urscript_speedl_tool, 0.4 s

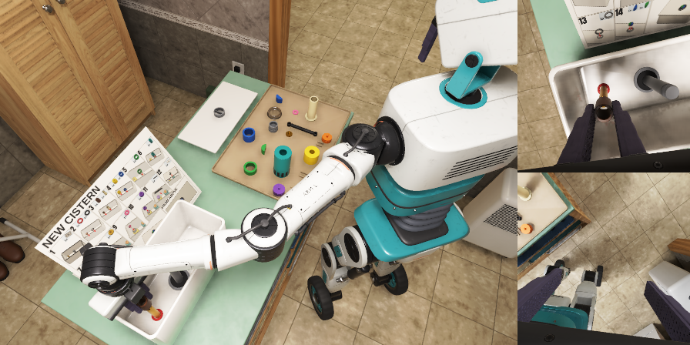R 557 670 884, 0 100 0, 95 0 30, 128. L -287 866 202, 0 100 0, 52 0 86, 27. Base. Camera 1849, 0 83 55, 100 0 0

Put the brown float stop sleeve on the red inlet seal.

speedl(in_tool([0.000, 0.000, 0.000, 0.00, 0.00, 0.00]), a=5) # right
rq_move(0) # right
speedl(in_tool([0.000, -0.001, 0.080, 0.00, 0.00, 0.00]), a=5) # left
rq_move(254) # left
set_base([0.000, 0.000, 0.000])
